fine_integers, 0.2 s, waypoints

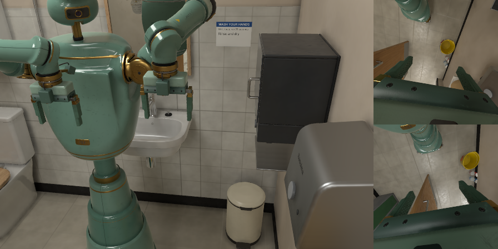R 343 66 1338, 0 0 -100, 0 100 0, 110. L 344 402 1376, 0 0 -100, 0 100 0, 110. Camera 1107 593 1774, -86 -16 -48, -16 99 -3
34286,6584,133833,-9,-31400,0,11000,34397,40235,137604,-27,31414,-16,11000

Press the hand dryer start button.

34284,6520,131795,-5,-31404,-5,11000,34396,40171,135560,-14,31408,0,11000
